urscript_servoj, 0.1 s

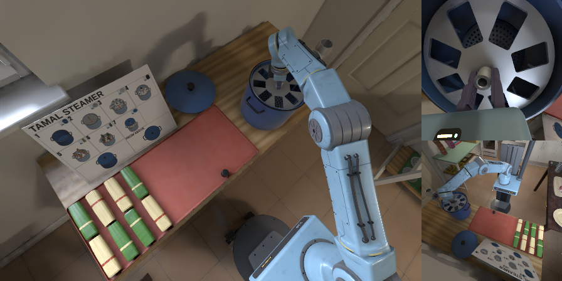R joints 19 58 -17 53 -30 93 -93, 621 -334 1019, -26 -19 -95, -59 81 0, 23. Torso joints 580. Base. Camera 457 237 1655, 23 -30 -93, -65 -76 8
servoj([0.3352, 1.0140, -0.2972, 0.9290, -0.5258, 1.6204, -1.6201])
rq_move(172)
set_torso([0.580])
set_base([0.000, 0.000, 0.0000])

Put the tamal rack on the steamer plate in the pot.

servoj([0.3383, 1.0163, -0.2962, 0.9323, -0.5231, 1.6115, -1.6175])
rq_move(253)
